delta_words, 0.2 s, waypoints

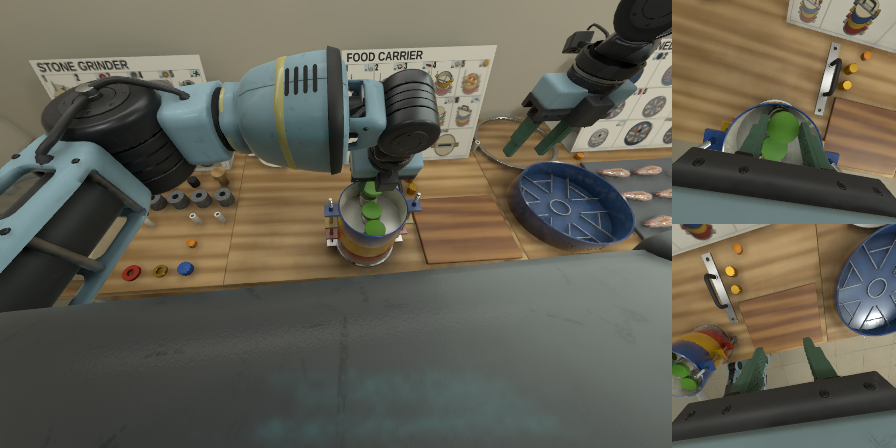R 358 293 332, 0 100 0, 100 0 6, 52. L 78 366 303, -2 96 29, 100 0 7, 41. Base. Head -6 60. Camera 550, 0 87 50, 100 0 0

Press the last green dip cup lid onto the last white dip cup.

R up 1 L left 1 down 14 tipaway 0 close 10 E501500
